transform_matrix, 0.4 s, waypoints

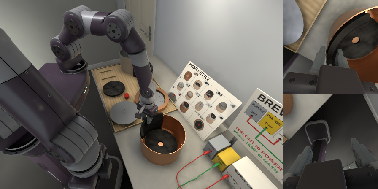R 323 -283 362, 0 0 -100, 0 -100 0, 94. L 429 90 149, -1 0 -100, 83 -56 -1, 27. Base. Camera 453 -404 819, -7 71 -70, 99 10 0
right matrix: 1.000 0.000 -0.002 0.323 0.000 -1.000 0.000 -0.283 -0.002 0.000 -1.000 0.362; gripper: 0.094
left matrix: 0.555 0.832 -0.008 0.429 0.832 -0.555 0.001 0.090 -0.003 -0.007 -1.000 0.149; gripper: 0.027
base: 0.000 0.000 0.000

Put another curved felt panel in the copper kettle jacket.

right matrix: 1.000 0.000 -0.001 0.323 0.000 -1.000 -0.001 -0.283 -0.001 0.001 -1.000 0.362
left matrix: 0.559 0.829 -0.007 0.429 0.829 -0.559 0.002 0.090 -0.003 -0.007 -1.000 0.166
